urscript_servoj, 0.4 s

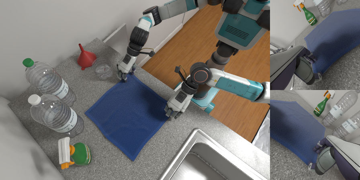R joints 56 48 -36 97 46 -81 30, 624 -297 926, 0 0 -100, 100 -3 0, 40, tips 15 20 122, 21 75 123, 4 75 122, -12 76 120, -27 76 107. L joints 85 19 -80 89 46 -82 68, 625 -20 927, 0 0 -100, -100 3 0, 40, tips 15 -20 122, 21 -75 123, 4 -75 123, -12 -76 120, -28 -76 107. Torso joints 345. Camera 922 50 1617, -33 -34 -88, -66 75 -4
servoj([0.9699, 0.8390, -0.6232, 1.6887, 0.8071, -1.4153, 0.5274]) # right
rq_move(147) # right
set_thumb([0.015, 0.020, 0.122]) # right
set_index([0.021, 0.075, 0.123]) # right
set_middle([0.004, 0.075, 0.122]) # right
set_ring([-0.012, 0.076, 0.120]) # right
set_little([-0.027, 0.076, 0.107]) # right
servoj([1.4872, 0.3336, -1.3941, 1.5568, 0.8021, -1.4300, 1.1799]) # left
rq_move(147) # left
set_thumb([0.015, -0.020, 0.122]) # left
set_index([0.021, -0.075, 0.123]) # left
set_middle([0.004, -0.075, 0.123]) # left
set_ring([-0.012, -0.076, 0.120]) # left
set_little([-0.028, -0.076, 0.107]) # left
set_torso([0.345])

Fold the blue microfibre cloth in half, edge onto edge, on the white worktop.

servoj([0.9661, 0.8370, -0.6256, 1.6829, 0.8063, -1.4107, 0.5248]) # right
rq_move(164) # right
set_thumb([0.015, 0.025, 0.122]) # right
set_index([0.021, 0.071, 0.123]) # right
set_middle([0.004, 0.071, 0.123]) # right
set_ring([-0.012, 0.070, 0.120]) # right
set_little([-0.027, 0.067, 0.108]) # right
servoj([1.4840, 0.3320, -1.3961, 1.5514, 0.8019, -1.4263, 1.1784]) # left
rq_move(166) # left
set_thumb([0.015, -0.025, 0.122]) # left
set_index([0.021, -0.071, 0.123]) # left
set_middle([0.004, -0.070, 0.123]) # left
set_ring([-0.012, -0.071, 0.120]) # left
set_little([-0.028, -0.067, 0.108]) # left
